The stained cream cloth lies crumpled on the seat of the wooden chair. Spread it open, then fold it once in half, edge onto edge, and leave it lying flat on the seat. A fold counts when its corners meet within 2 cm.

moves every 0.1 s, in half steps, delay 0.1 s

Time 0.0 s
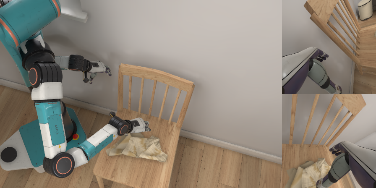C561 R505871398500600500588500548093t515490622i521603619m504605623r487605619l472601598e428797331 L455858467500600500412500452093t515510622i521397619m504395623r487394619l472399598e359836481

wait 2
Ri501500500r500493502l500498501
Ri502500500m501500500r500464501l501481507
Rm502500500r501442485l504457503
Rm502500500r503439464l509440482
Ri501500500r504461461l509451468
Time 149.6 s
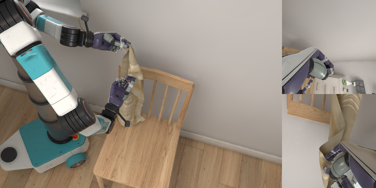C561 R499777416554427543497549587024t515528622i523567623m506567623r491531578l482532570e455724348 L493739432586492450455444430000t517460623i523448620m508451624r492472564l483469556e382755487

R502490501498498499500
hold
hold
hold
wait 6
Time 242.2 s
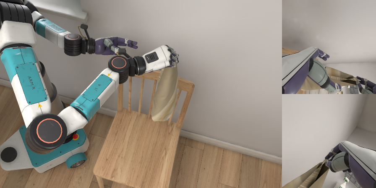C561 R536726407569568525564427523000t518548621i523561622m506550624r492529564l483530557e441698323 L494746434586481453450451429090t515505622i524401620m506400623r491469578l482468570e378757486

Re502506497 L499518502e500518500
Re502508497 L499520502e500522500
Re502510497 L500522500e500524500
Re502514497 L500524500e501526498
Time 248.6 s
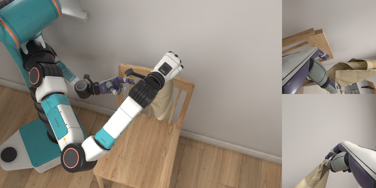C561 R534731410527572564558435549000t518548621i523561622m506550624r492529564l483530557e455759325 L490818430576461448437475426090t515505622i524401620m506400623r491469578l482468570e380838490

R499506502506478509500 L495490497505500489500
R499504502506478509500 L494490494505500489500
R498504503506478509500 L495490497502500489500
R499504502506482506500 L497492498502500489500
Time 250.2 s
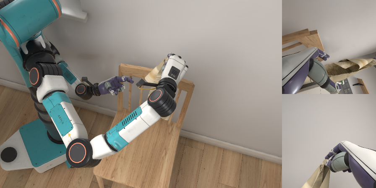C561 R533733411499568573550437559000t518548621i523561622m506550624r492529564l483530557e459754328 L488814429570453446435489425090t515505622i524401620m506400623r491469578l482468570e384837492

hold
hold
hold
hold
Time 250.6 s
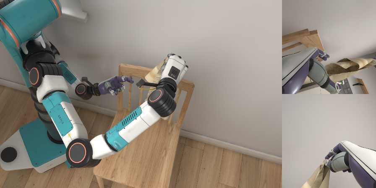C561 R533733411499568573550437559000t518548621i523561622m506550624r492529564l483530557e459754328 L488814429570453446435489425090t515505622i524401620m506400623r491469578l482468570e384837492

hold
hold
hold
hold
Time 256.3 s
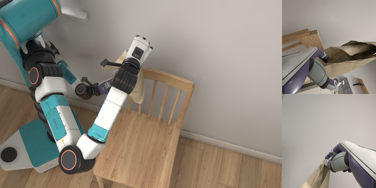C561 R502732430500568573550437559000t518548621i523561622m506550624r492529564l483530557e452761325 L488814429570453446435489425064t515492622i523413623m506413623r491469578l482468570e384836492

hold
hold
hold
hold
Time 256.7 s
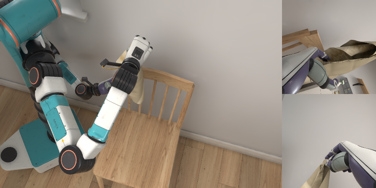C561 R502732430499568573550437559000t518548621i523561622m506550624r492529564l483530557e452761325 L488814429570453446435489425064t515492622i523413623m506413623r491469578l482468570e384836492

hold
hold
hold
hold
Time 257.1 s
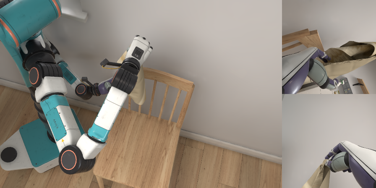C561 R502732430499568573550437559000t518548621i523561622m506550624r492529564l483530557e452761325 L488814429570453446435489425064t515492622i523413623m506413623r491469578l482468570e384836492

hold
hold
hold
hold
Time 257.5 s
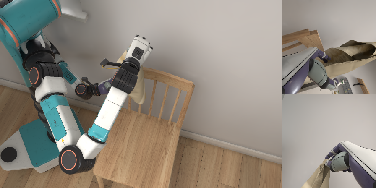C561 R502732430499568573550437559000t518548621i523561622m506550624r492529564l483530557e452761325 L488814429570453446435489425064t515492622i523413623m506413623r491469578l482468570e384836492

hold
hold
hold
hold
hold
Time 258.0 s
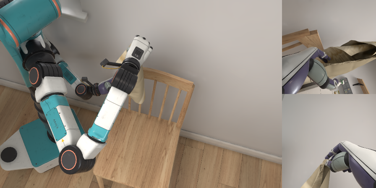C561 R502732430499568573550437559000t518548621i523561622m506550624r492529564l483530557e452761325 L488814429570453446435489425064t515492622i523413623m506413623r491469578l482468570e384836492

hold
hold
hold
hold
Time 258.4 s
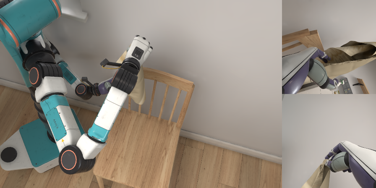C561 R502732430499568573550437559000t518548621i523561622m506550624r492529564l483530557e452761325 L488814429570453446435489425064t515492622i523413623m506413623r491469578l482468570e384836492

hold
hold
hold
hold
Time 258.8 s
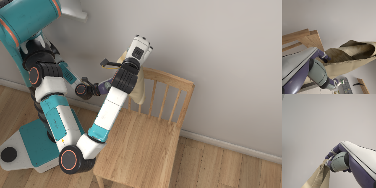C561 R502732430499568573550437559000t518548621i523561622m506550624r492529564l483530557e452761325 L488814429570453446435489425064t515492622i523413623m506413623r491469578l482468570e384836492

hold
hold
hold
hold
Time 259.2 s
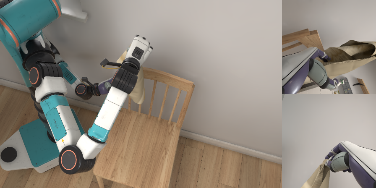C561 R502732430499568573550437559000t518548621i523561622m506550624r492529564l483530557e452761325 L488814429570453446435489425064t515492622i523413623m506413623r491469578l482468570e384836492

R497500501 Lt500497500i500503500m500503500
R496500502 Lt500495500i500505500m500505500
R495498504
R494498506 Li500504500m500505500
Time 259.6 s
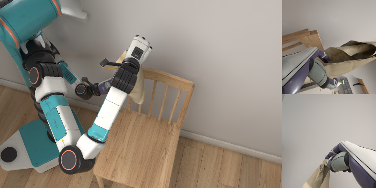C561 R501732430500568573550437559000t518548621i523561622m506550624r492529564l483530557e452761325 L488814429570453446435489425058t515489622i523416623m506416623r491469578l482468570e384836492

Li500505500m500505500
R496500502 Lt500499500m500505500
Lt500498500i500504500m500505500
Lt500497500i500505500m500505500
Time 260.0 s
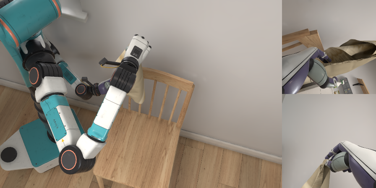C561 R501732431499568573550437559000t518548621i523561622m506550624r492529564l483530557e453761325 L488814429570453446435489425050t515487622i523421623m506422623r491469578l482468570e384836492

Lt500496500i500505500m500505500
Lt500496500i500505500m500505500
Lt500496500i500505500m500505500
Lt500497500i500506500m500505500
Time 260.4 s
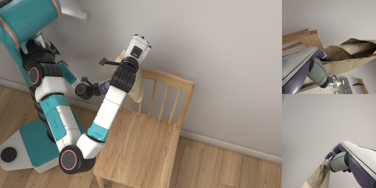C561 R501732431499568573550437559000t518548621i523561622m506550624r492529564l483530557e452761325 L488814429570453446435489425040t515482622i523427623m506428623r491469578l482468570e384836492

Lt500495500i500506500m500505500
Lt500495500i500506500m500505500
Lt500494500i500506500m500505500
Lt500494499i500506499m500505500
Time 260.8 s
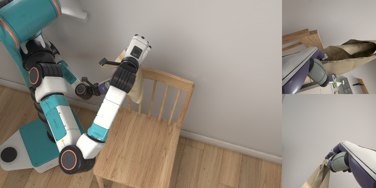C561 R501733431499568573550437559000t518548621i523561622m506550624r492529564l483530557e452761325 L488814429570453446435489425028t515477622i523434623m506434623r491469578l482468570e384836492

Lt500494500i500506499m500505500
Lt500495500m500505500
Lt500495500m500505500
Lt500494500i500502500m500505500
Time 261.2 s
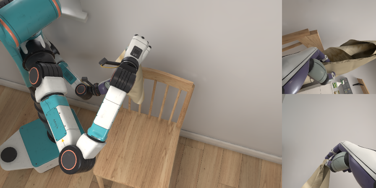C561 R501732431499568573550437559000t518548621i523561622m506550624r492529564l483530557e452761325 L488814429570453446435489425015t515471622i523441622m506441623r491469578l482468570e384836492

Lt500494500i500504499m500505500
Lt500494500m500505500
Lt500495500i500504499m500505500
Lt500495500i500503499m500505500
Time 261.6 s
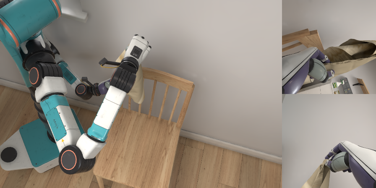C561 R501732431499568573550437559000t518548621i523561622m506550624r492529564l483530557e452761325 L488814429570453446435489425003t515464622i523445621m506447623r491469578l482468570e384836492

Lt500495500i500503499m500505500
Lt500494500i500503499
Lt500493499
hold
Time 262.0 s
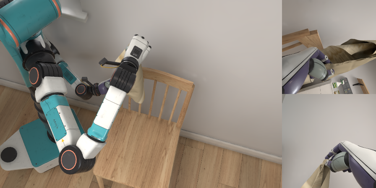C561 R501732431499568573550437559000t518548621i523561622m506550624r492529564l483530557e452761325 L488814429570453446435489425000t515462624i524447621m506449624r491469578l482468570e384836492

Lt500497498i500503499
hold
Li500504499
Lt500492498i499501500m500505498
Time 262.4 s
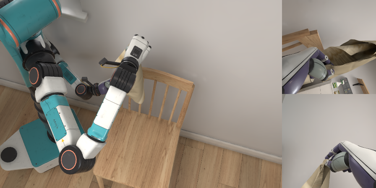C561 R501732431499568573550437559000t518548621i523561622m506550624r492529564l483530557e452761325 L488814429570453446435489425000t515462623i524449620m506450624r491469578l482468570e384836492

Lt501484495i498503499m499508496r500501497l501500498
Lt502478491i497506498m499511494r500501496l502501496
Lt502477490i498508497m499512493r500501496
Li498508497r500501496l502500496
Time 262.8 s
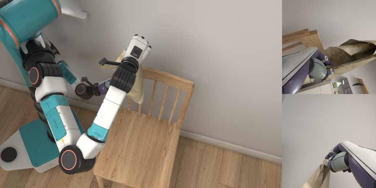C561 R501732431499568573550437559000t518548621i523561622m506550624r492529564l483530557e452761325 L488814429570453446435489425000t515460623i523448620m504451623r492469575l482469567e384836492

Lr500501496l502500496
Lm502509495r500501496l501501496
Lr500501496l501501496
Lr500501496l500501496
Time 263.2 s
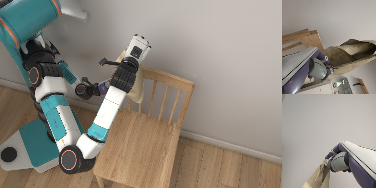C561 R501732431499568573550437559000t518548621i523561622m506550624r492529564l483530557e452761325 L488814429570453446435489425000t516460623i524448620m504453623r492471572l484470562e384836492

Lr500501496
Lr500501496l500500498
Lr500500496
Lr500500496l501499499
hold
Lr500500497l500499499
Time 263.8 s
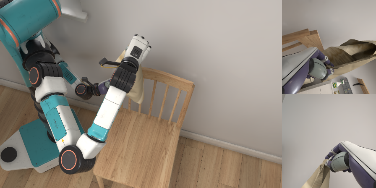C561 R501732431499568573550437559000t518548621i523561622m506550624r492529564l483530557e452761325 L488814429570453446435489425000t516460623i524448620m504452623r492472565l483469557e384836492

hold
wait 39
R518512488498508499500 L499504497501502503500
R538524475497518501500 L501510496499506504500
R547532469497522501500 L499514494500506507500
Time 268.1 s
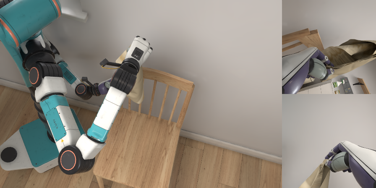C561 R504734429503569573552437558000t518548621i523561622m506550624r492529564l483530557e452762325 L488815429570454445434488426000t516460623i524448620m504452623r492472564l483469556e384836492

R550534468496524499500e479508491 L498514496500506507500
R549536466496526499500 L498514496501506506500
R552540465496526499500 L499514494503506507500
R552542465496526499500 L499514494500506507500
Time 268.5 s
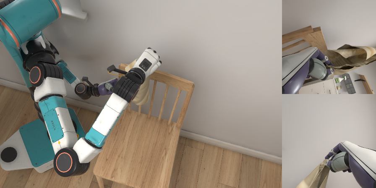C561 R515743422516571569562439549000t518548621i523561622m506549624r492529564l483530557e448764323 L488819427569458442431485429000t516460623i524448620m504452623r492472564l483469556e383837493

R549546466496526499500 L499516494500506507500
R547546466496526499500 L499516494500506507500
R546548468494526501500 L498514492502506508500e500498507
R544552470494524501500e493512500 L498514492502506508500
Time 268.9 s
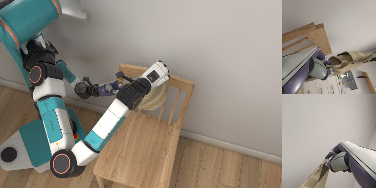C561 R527753414529573562571440538000t518548621i523561622m506549624r492529564l483530557e444766322 L488822426569462439429481432000t516460623i524448620m504452623r492472564l483469556e382837494

R543554468494524501500 L498516492500506507500
R539556466494522501500 L498520489500508507500
R537556467493520503500 L497520486501508510500
R534558467494520506500 L497520483501508510500
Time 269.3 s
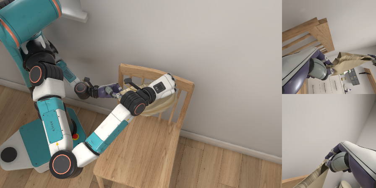C561 R537765407537576553577443527000t518548621i523561622m506549624r492529564l483530557e442769322 L487826423568466435427477436000t516460623i524448620m504452623r492472564l483469556e382837495

R531560468494518506500 L498520482499510509500
R531562468494518506500 L498520482501510510500
R531562468494518506500 L496520481501508510500
R528564468492518504500 L496520481498508511500
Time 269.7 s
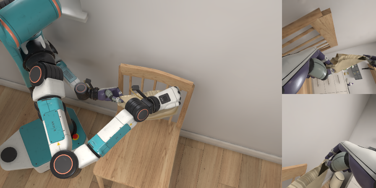C561 R544779399541580544583447519000t518548621i523561622m506549624r492529564l483530557e442770322 L487831419566471430425471441000t516460623i524448620m504452623r492472564l483469556e381837494

R526564469492516504500e505504503 L496522481498510511500
R524566471494516506500e506500502 L498522482501510510500
R522566471494518506500 L498520482501508510500
R520568470494518506500 L496520481501508510500
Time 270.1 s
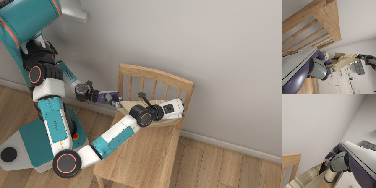C561 R550794392543583535587451510000t518548621i523562622m506549624r492529564l483530557e443771323 L486836415563475426423465446000t516460623i524448620m504453623r492472564l483469556e382837493

R517566471494518506500 L494520479501510510500
R513568470494518506500 L493522478501510510500
R507568471494516506500 L488522478503510509500
R501568469493516507500e501516506 L485522476504512508500
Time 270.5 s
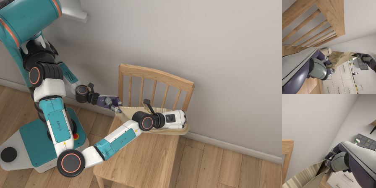C561 R554810385543587525590455501000t518548621i523562622m506549623r492529564l483530557e445775324 L485841410559480422423459452000t516460623i524448620m504453623r492472564l483469556e382837493

R495566468493518507500e497518505 L482524473506512509500
R491568467493518507500 L478524471506512509500
R489568466493518507500 L475524469507512507500
R486568467493516507500 L475524469509512508500
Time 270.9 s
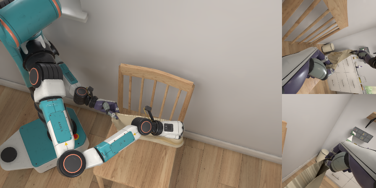C561 R553825378541590515591460491000t518548621i523562622m506548623r492529564l483530557e444780325 L480847403553487416421456457000t516460623i524448620m504453623r492472564l483469556e384837493

R485566468493516507500 L476524472509512508500
R486568467493518507500e489534512 L474524471507512507500
R485568468494518506500e489534512 L477524470507512507500
R482566469494516506500 L477524470507512507500
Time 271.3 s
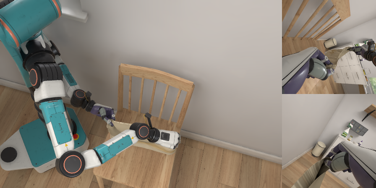C561 R550840370537593505592464481000t519548621i523562622m506548623r492529564l483530557e441788328 L475853396546495411420454461000t516460623i524448620m504453623r492472564l483469556e385836493

R482566469494516508500 L477524470507512507500
R483562472496516507500 L477520473507512507500
R483556474494514506500 L481520475507512507500
R484546480494510506500 L483516479507510504500
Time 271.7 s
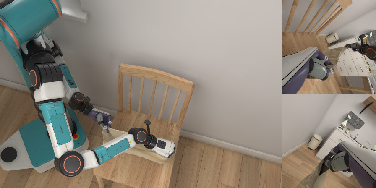C561 R546855363533595498590468471000t519548621i523562622m506548623r492529564l483530557e438796331 L469858390538503407420451466000t516460623i524448620m504453623r492472564l483469556e389836493

R489534483495508504500 L487512484505506503500
R494518491499506502500
hold
R500500500
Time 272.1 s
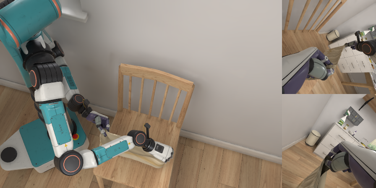C561 R544861360530595494589470467000t519548621i523562622m506548623r492529564l483530557e437801334 L467861387534506406420450467000t516460623i524448620m504453623r492472564l483469556e391835493

L498500499
hold
hold
hold
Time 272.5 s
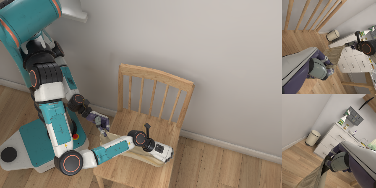C561 R544862360530595494589470467000t519548621i523562622m506548623r492529564l483530557e437801334 L467861387534506406420450467000t516460623i524448620m504453623r492472564l483469556e391835493

hold
hold
hold
hold
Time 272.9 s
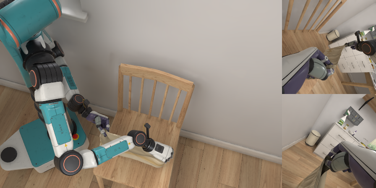C561 R544862360530595494589470467000t519548621i523562622m506548623r492529564l483530557e437801334 L467861387534506406420450467000t516460623i524448620m504453623r492472564l483469556e391835493

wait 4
R502502501 L502506501499500502500
R502506501499500502500 L503514502499500504500
R504510501499502502500 L505518503499500504500
R506510499499502502500e511502505 L504518505499500504500
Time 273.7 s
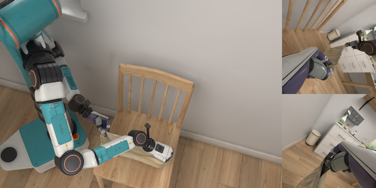C561 R544863360529595493590470467000t519548621i523562622m506548623r492529564l483530557e437801334 L468863387534506406421448468000t516460623i524448620m504453623r492472564l483469556e391835492

R504512501499502502500e509500504 L504518505498500506500
R504510501499502502500e508504506 L507518504498500506500
R503512499 L507520504499500504500
R504510501499502502500 L505520503499500504500
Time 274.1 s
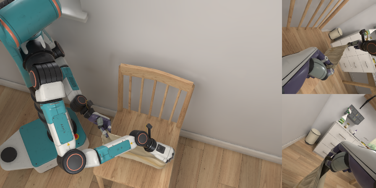C561 R546865360528596492589471466000t519548621i523562622m506548623r492529564l483530557e439802336 L469867388534507406423445468000t516460623i524448620m504453623r492472564l483469556e392835492

R504508501 L505518503498500506500
R504508501499500502500 L504518505
R503508499499500502500 L502516504501500503500
R503506499 L502512501501500503500
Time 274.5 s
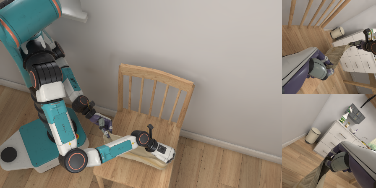C561 R547868360527596491590472466000t519548621i523562622m506548623r492529564l483530557e440803337 L470872389534507406425442469000t516460623i524448620m504453623r492472564l483469556e392835491

hold
R500500500
hold
hold
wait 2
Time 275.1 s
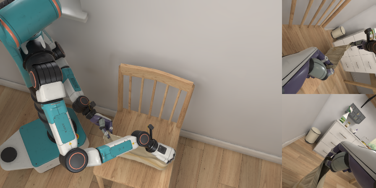C561 R547868360527596491590472466000t519548621i523562622m506548623r492529564l483530557e441804338 L470873389534507406425442468000t516460623i524448620m504453623r492472564l483469556e393835491

R501498498
R504498498
R506498499
R506500499
R506500499
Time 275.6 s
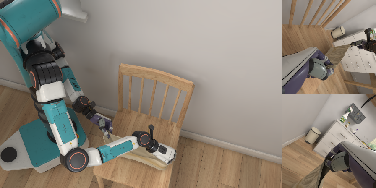C561 R548868360527596491590472465000t519548621i523562622m506548623r492529564l483530557e441804338 L470873389534508406425442468000t516460623i524448620m504453623r492472564l483469556e393835491

hold
R501498498
hold
hold
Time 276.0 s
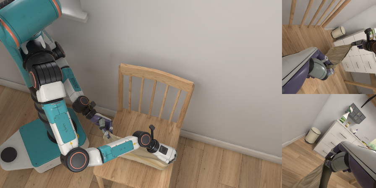C561 R548868360527596491590472466000t519548621i523562622m506548623r492529564l483530557e442804338 L470873389534508406425442468000t516460623i524448620m504453623r492472564l483469556e393835491

hold
hold
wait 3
R498500496500502500500
R497500491500504500500
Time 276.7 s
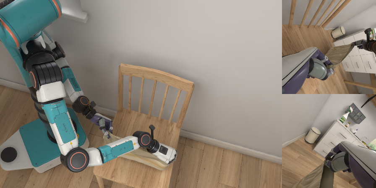C561 R548868360527596491590472465000t519548621i523562622m506548623r492529564l483530557e442804338 L470873389534508406425442468000t516460623i524448620m504453623r492472564l483469556e393835491

R494500487 L500500500498500499500
R494500487502504501500 L500502500498502499500
R494500487
R494500487500502500500
